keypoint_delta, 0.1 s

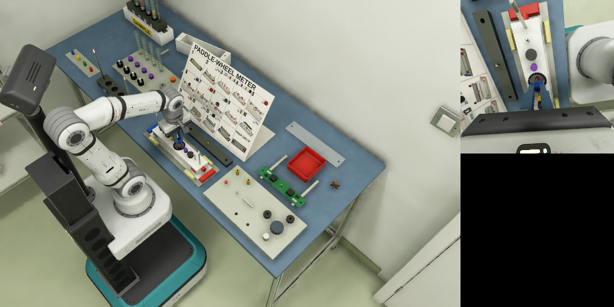R -197 1279 939, 1 100 0, -79 1 -62, 11. Base. Camera 1356, 0 83 56, 100 0 0

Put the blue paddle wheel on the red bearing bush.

R500506500496500497503500503 B500500500
